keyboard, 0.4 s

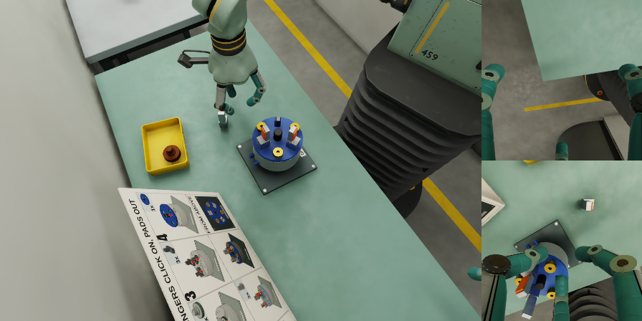R -38 505 390, 2 100 -4, 56 3 83, 39, tips 0 -28 147, 24 13 147, -24 14 146. L 386 472 -28, 0 100 0, -73 0 69, 142, tips 0 82 147, 71 -41 147, -71 -41 147. Base. Camera 689, -6 90 43, 100 6 0

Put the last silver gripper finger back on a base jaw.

R> a32 f62 w35 i1 j1 x1
